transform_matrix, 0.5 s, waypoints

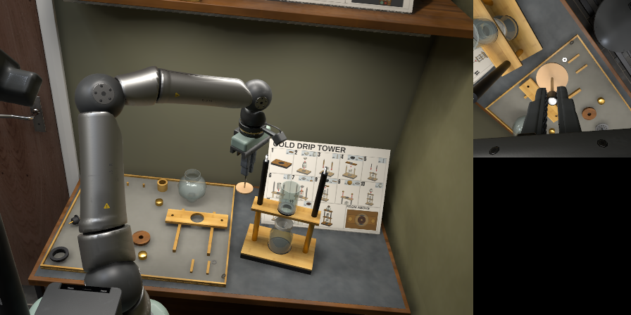R 426 -260 1167, 0 0 -100, -82 57 0, 11. Base. Camera -553 -210 1910, 81 -2 -59, 4 -100 8
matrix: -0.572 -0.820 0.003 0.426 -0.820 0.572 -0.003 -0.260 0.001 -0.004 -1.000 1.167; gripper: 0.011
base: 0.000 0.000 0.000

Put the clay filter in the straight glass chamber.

matrix: -0.572 -0.820 0.005 0.440 -0.820 0.572 -0.007 -0.375 0.003 -0.008 -1.000 1.167; gripper: 0.000
